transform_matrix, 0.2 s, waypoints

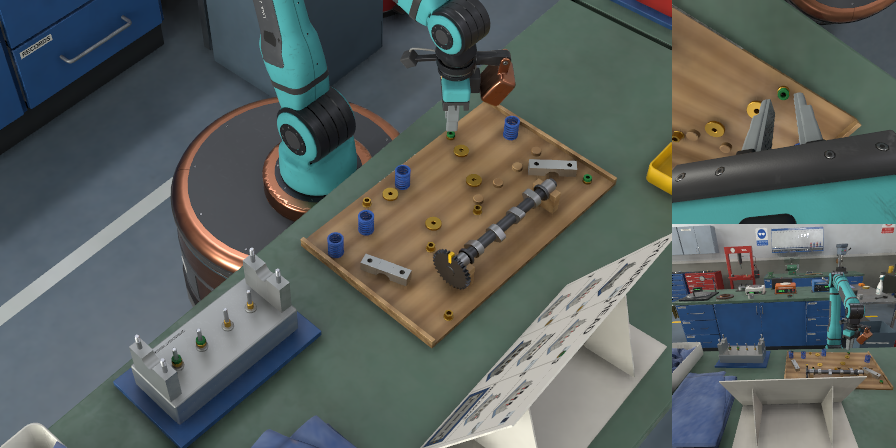R 413 -126 58, 0 0 -100, -42 91 0, 24. Camera 888 -1549 1533, -29 57 -77, 90 43 -2
matrix: -0.906 -0.423 -0.002 0.413 -0.423 0.906 -0.004 -0.126 0.003 -0.003 -1.000 0.058; gripper: 0.024

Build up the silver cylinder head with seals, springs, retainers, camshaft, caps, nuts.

matrix: -0.906 -0.423 -0.002 0.415 -0.423 0.906 -0.004 -0.126 0.003 -0.003 -1.000 0.028; gripper: 0.023
